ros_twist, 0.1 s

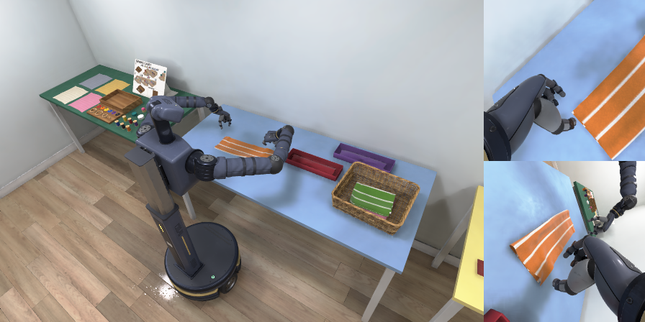R 622 -194 103, 35 23 -91, -39 92 8, 33, tips 15 14 124, 15 80 125, 7 44 74, -10 40 66, -22 39 60. L 622 192 103, -22 -13 -97, -96 19 19, 32, tips 15 -14 124, 15 -80 125, 7 -43 74, -10 -40 66, -21 -39 59. Base. Camera -528 -1050 1336, 52 51 -69, 63 -77 -10

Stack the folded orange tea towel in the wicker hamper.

right_twist: {linear: {x: -0.046, y: 0.006, z: 0.007}, angular: {x: -0.10, y: 0.14, z: -0.11}}
right_gripper: {position: 0.034}
right_thumb: {thumb_x: 0.000, thumb_y: 0.000, thumb_z: 0.000}
right_index: {index_x: 0.000, index_y: 0.000, index_z: 0.000}
right_middle: {middle_x: 0.000, middle_y: 0.000, middle_z: 0.000}
right_ring: {ring_x: 0.000, ring_y: 0.000, ring_z: 0.000}
right_little: {little_x: 0.000, little_y: 0.000, little_z: 0.000}
left_twist: {linear: {x: -0.003, y: -0.013, z: 0.009}, angular: {x: -0.02, y: -0.07, z: -0.37}}
left_gripper: {position: 0.033}
left_thumb: {thumb_x: 0.000, thumb_y: 0.000, thumb_z: 0.000}
left_index: {index_x: 0.000, index_y: 0.000, index_z: 0.000}
left_middle: {middle_x: 0.000, middle_y: 0.000, middle_z: 0.000}
left_ring: {ring_x: 0.000, ring_y: 0.000, ring_z: 0.000}
left_little: {little_x: 0.000, little_y: 0.000, little_z: 0.000}
cmd_vel: {linear: {x: 0.000, y: 0.000}, angular: {z: 0.00}}
